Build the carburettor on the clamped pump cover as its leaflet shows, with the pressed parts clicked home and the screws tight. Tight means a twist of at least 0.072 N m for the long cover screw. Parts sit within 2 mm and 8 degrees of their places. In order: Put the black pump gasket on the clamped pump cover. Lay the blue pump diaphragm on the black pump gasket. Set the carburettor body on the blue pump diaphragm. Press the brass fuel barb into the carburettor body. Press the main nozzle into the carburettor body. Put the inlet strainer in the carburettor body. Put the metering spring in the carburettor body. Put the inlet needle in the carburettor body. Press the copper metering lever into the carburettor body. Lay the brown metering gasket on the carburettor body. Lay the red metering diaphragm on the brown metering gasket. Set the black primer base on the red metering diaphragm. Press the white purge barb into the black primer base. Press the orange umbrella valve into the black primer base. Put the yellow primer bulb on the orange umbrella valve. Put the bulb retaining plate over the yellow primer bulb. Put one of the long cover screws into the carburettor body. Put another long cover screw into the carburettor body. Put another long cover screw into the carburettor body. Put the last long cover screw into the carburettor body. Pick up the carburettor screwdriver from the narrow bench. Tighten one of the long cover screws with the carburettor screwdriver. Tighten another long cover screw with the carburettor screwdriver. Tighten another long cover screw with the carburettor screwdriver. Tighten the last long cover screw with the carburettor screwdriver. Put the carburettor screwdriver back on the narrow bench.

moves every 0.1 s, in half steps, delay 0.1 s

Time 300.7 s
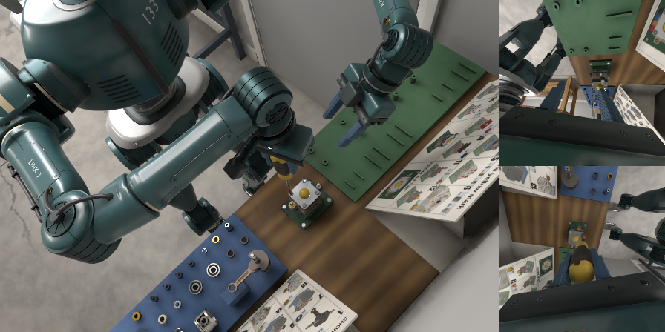C564 R485666325499600500413500550033e422622287 L509684350445581479536500407060e529650435

R502502498500580498500
R502504498500580500500
R501504496500582500500
R502504498500580498500
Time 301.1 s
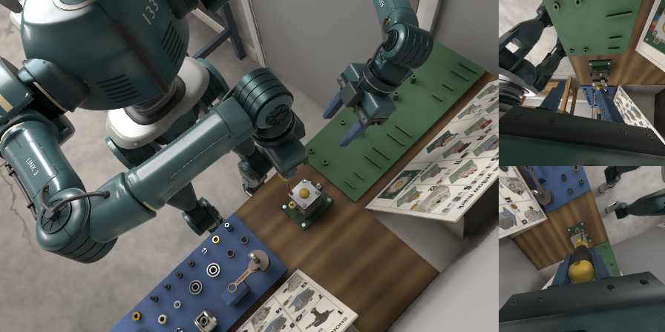C564 R486666324499600500455499589033e421620287 L509685350445581479536500407060e529650435

R502504498500580498500
R502504498498580500500
R502504500498580500500
R500504500498580498500
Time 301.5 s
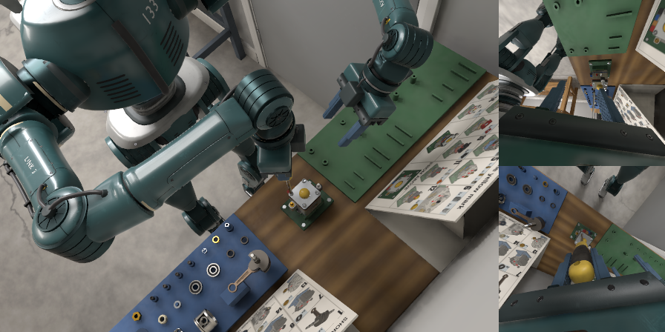C564 R486666324499600500518500598033e421618287 L509685350445581479536500407060e529650435

R498502498500580498500
R498504498500580498500
R500504498500580500500
R500504498500580500500
